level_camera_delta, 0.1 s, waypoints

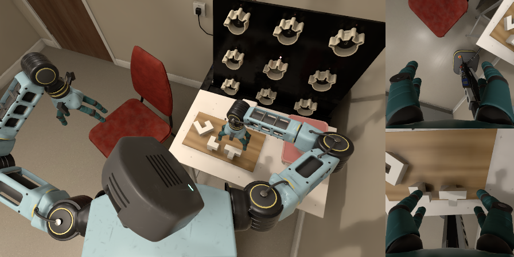R 109 894 440, 0 100 0, 90 0 -45, 98, tips 19 -57 131, 19 57 131, -19 57 131, -19 -57 131. L -420 609 409, 0 100 0, 100 0 4, 112, tips 19 66 131, 19 -66 131, -19 -66 131, -19 66 131. Base. Camera 1020, -7 87 49, 100 8 0

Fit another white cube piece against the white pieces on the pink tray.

R507500498500500500501t500500500i500500500m500500500r500500500 L500500500500500500500 B500500500
